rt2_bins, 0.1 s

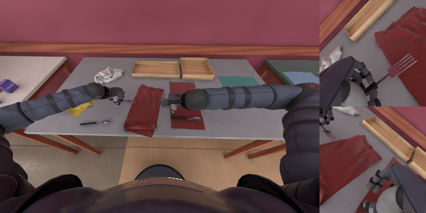R 435 -56 123, -4 14 -99, 98 22 -1, 23, tips 15 28 124, 24 66 126, 6 66 125, -10 40 66, -21 39 59. L 545 244 52, 0 0 -100, -98 21 0, 3, tips 18 -34 106, 19 -59 108, 6 -44 64, -10 -42 58, -22 -41 52. Base. Head 0 54. Camera 123 0 584, 58 0 -81, 0 -100 0

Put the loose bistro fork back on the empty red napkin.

0 128 125 129 129 129 126 195 128 128 128 128 128 128 128 128 128 128 128 128 128 128 128 122 118 128 128 128 126 254 128 128 128 128 128 128 128 128 128 128 128 128 128 128 128 128 128 128 128 128
